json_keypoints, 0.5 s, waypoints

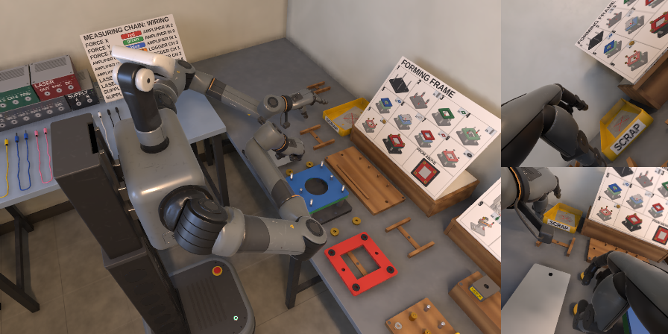R 494 130 88, 0 26 -96, 99 -15 -4, 13, tips 17 26 108, 26 67 109, 6 44 75, -13 40 67. L 702 298 123, 67 14 -73, -75 10 -66, 56, tips 17 4 124, 28 -93 127, 6 -44 75, -13 -40 66. Base. Camera 37 -649 1014, 25 63 -74, 92 -40 -3
{"right": {"points": [494.4, 98.1, 204.0, 478.0, 132.3, 88.9, 510.6, 127.4, 87.6], "thumb": [17.5, 25.8, 107.5], "index": [25.8, 66.7, 109.1], "middle": [5.6, 43.9, 74.9], "ring": [-13.1, 40.0, 66.7]}, "left": {"points": [621.7, 281.0, 211.0, 673.0, 301.9, 97.9, 730.0, 294.4, 148.2], "thumb": [17.3, 4.3, 124.4], "index": [27.7, -93.0, 127.1], "middle": [5.6, -43.9, 74.8], "ring": [-13.1, -40.3, 65.9]}, "base": [0.0, 0.0, 0.000]}

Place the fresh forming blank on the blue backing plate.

{"right": {"points": [494.0, 97.4, 180.0, 477.4, 131.7, 65.0, 510.2, 126.7, 63.6], "thumb": [17.5, 25.6, 107.6], "index": [25.7, 66.7, 108.7], "middle": [5.6, 43.9, 75.2], "ring": [-13.1, 40.1, 67.2]}, "left": {"points": [540.5, 290.8, 220.9, 559.5, 283.9, 100.0, 606.4, 290.0, 117.5], "thumb": [17.6, -16.7, 107.4], "index": [27.4, -79.5, 110.4], "middle": [5.6, -44.0, 75.7], "ring": [-13.1, -40.3, 66.9]}}
